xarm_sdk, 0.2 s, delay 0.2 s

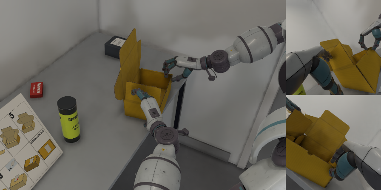R 618 -403 904, 52 10 -85, 83 18 53, 25, tips 22 37 152, 30 77 154, 6 88 154. L 622 -106 923, 63 -44 -64, -53 36 -77, 119, tips 21 14 152, 30 -133 152, 6 -131 154. Base. Camera 204 752 1810, 33 -69 -65, -88 -47 4
right.set_servo_cartesian([618.4, -402.8, 903.6, 147.8, 0.6, 101.6])
right.set_gripper_position(179)
right.move_thumb(21.6, 37.4, 152.1)
right.move_index(29.9, 77.4, 153.9)
right.move_middle(5.7, 88.4, 153.6)
left.set_servo_cartesian([622.5, -106.0, 922.9, -129.8, -0.4, -125.0])
left.set_gripper_position(850)
left.move_thumb(20.9, 13.9, 151.6)
left.move_index(30.4, -133.0, 152.4)
left.move_middle(5.9, -130.5, 154.5)
base.move(0.0, 0.0, 0.0)

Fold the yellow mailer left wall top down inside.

right.set_servo_cartesian([618.9, -404.2, 894.1, 149.1, -0.1, 101.6])
right.set_gripper_position(162)
right.move_thumb(21.6, 38.1, 152.0)
right.move_index(29.9, 77.8, 153.9)
right.move_middle(5.8, 83.7, 154.4)
left.set_servo_cartesian([631.2, -125.5, 935.8, -132.5, -0.2, -127.8])
left.set_gripper_position(752)
left.move_thumb(21.0, 0.3, 153.2)
left.move_index(29.4, -122.6, 154.3)
left.move_middle(5.9, -122.2, 154.5)
base.move(-0.1, 0.1, 0.0)
